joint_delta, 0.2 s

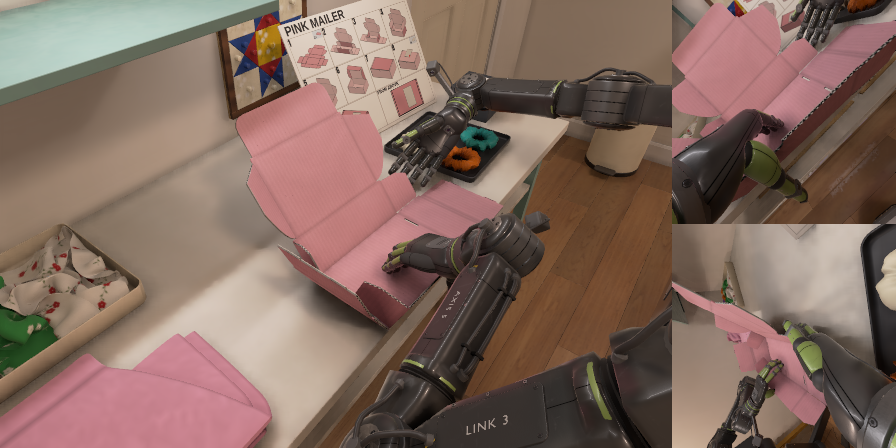R joints 61 35 -63 34 142 -96 35, 529 -208 115, -47 85 24, 45 46 -77, 30, tips 56 104 75, 27 143 97, 4 153 102, -18 145 97, -39 120 89. L joints 38 25 -71 127 7 -94 65, 378 17 11, 9 -2 -100, -97 21 -10, 96, tips 15 13 123, 21 -104 125, 4 -106 125, -13 -107 122, -28 -103 103. Torso joints 341. Base. Camera 135 528 596, 50 -58 -64, -76 -65 0

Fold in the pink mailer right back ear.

R498500500502500502501501t501500500i500500500m500500500r500500500l500502497 L500500503491516503496500t499499500i500498500m501500501r500500500l500498500 B500500500
